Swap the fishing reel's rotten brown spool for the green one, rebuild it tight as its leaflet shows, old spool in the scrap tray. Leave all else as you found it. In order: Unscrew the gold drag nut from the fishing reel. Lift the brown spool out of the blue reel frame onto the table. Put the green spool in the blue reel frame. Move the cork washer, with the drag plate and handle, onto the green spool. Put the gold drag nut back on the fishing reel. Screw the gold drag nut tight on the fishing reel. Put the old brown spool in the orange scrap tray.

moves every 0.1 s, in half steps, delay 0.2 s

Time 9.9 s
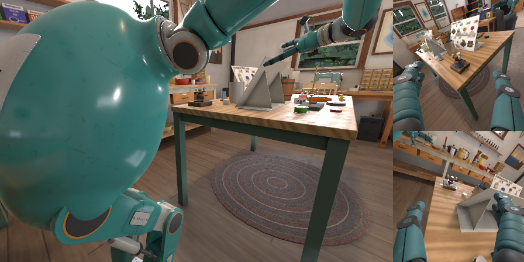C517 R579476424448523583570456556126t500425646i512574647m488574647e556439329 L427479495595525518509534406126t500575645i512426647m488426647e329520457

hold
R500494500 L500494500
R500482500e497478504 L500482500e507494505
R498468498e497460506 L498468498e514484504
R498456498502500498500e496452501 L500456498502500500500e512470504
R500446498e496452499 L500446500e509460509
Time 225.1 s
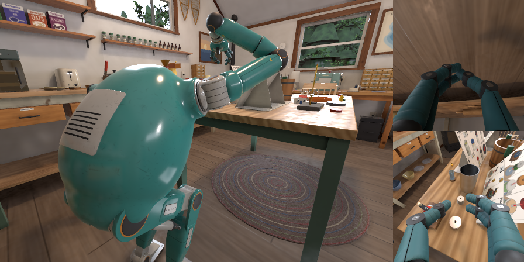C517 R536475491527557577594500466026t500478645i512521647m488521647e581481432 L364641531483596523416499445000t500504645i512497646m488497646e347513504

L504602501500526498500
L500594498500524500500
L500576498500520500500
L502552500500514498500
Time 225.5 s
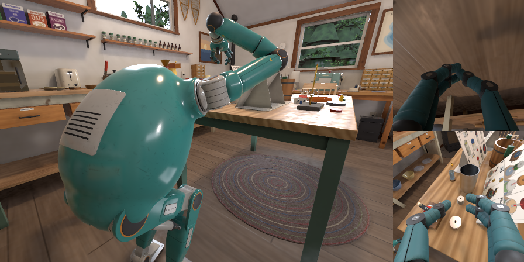C517 R536475491527557577594500466026t500478645i512521647m488521647e581481432 L365664532490596525407500464000t500504645i512497646m488497646e347537501

L500528500
L500508502500502500500
hold
hold
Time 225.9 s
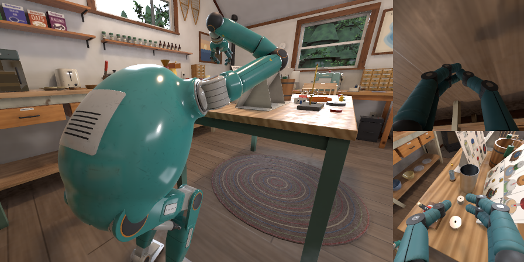C517 R536475491527557577594500466026t500478645i512521647m488521647e581481432 L365674531493596525404500472000t500504645i512497646m488497646e351548499

hold
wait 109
L502502498500496498500
L509504497499490496500
L515506494499484494500
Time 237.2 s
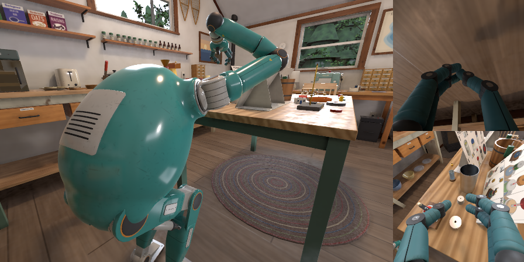C517 R536475491527557577594500466026t500478645i512521647m488521647e581481432 L365673532493596525404500472000t500504645i512497646m488497646e351548499

L521510493497476491500
L528514490496468489500
L534516489496462485500e510518500
L541518486495456483500
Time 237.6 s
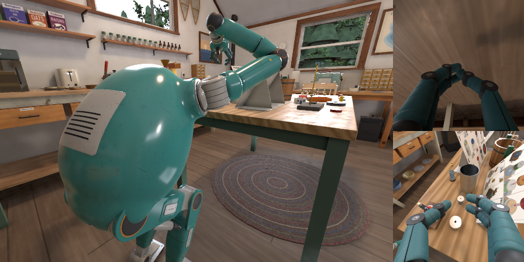C517 R536475491527557577594500466026t500478645i512521647m488521647e581481432 L369675530494597523410505458000t500504645i512497646m488497646e351549498

L547518483493448481500
L556520481491440480500
L560520477487434478500
L569520475486428475500
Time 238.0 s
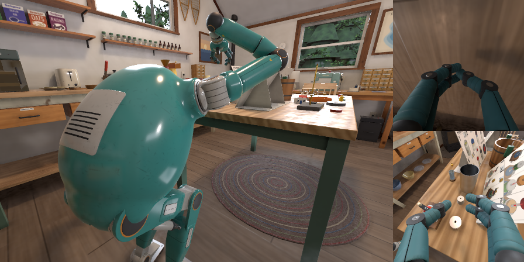C517 R536475491527557577594500466026t500478645i512521647m488521647e581481432 L379679527500598517433513427000t500504645i512497646m488497646e353554497

L575520472482422475500
L582518467476416474500
L589514465472412473500
L591510464468408475500
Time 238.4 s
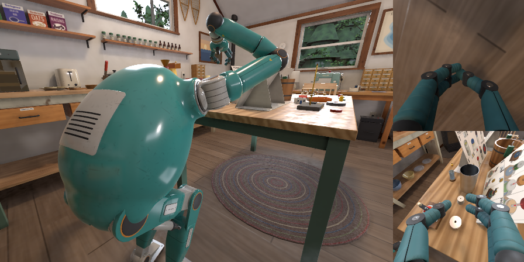C517 R536475491527557577594500466026t500478645i512521647m488521647e581481432 L395684521511599508486509401000t500504645i512497646m488497646e357562493

L589506464461406476500e522536479
L587502461457404475500e522532479
L581498462453402478500
L569496462448404482500
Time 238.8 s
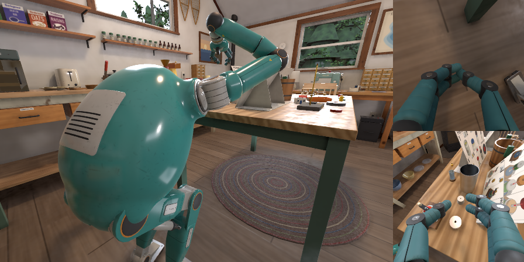C517 R536475491527557577594500466026t500478645i512521647m488521647e581482432 L415686512528596496554480418000t500504645i512497646m488497646e362571488

L559494461446406485500
L548494463441406489500
L542492466439406490500
L537492469435406492500
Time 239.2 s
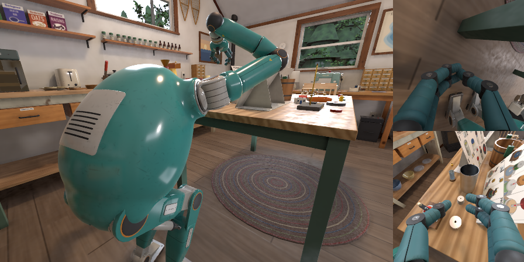C517 R536475491527557577594500466026t500478645i512521647m488521647e581481432 L431685504547587487587451489000t500504645i512497646m488497646e365578481

L535490473431406491500
L532488475429408491500
L532486479427412488500
L527484484423412488500
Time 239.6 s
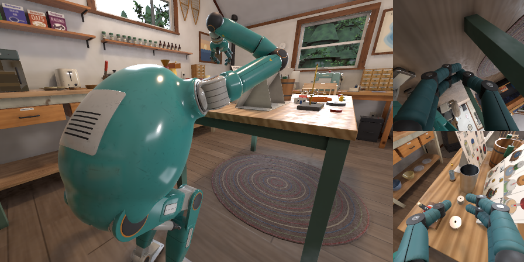C517 R536475491527557577594500466026t500478645i512521647m488521647e581481432 L439683497563576486560463570000t500504645i512497646m488497646e367582473

L522484491419414485500e509516455
L519484497418416483500e511516453
L514482498418418483500e509512455
L508482503418422481500e509508457
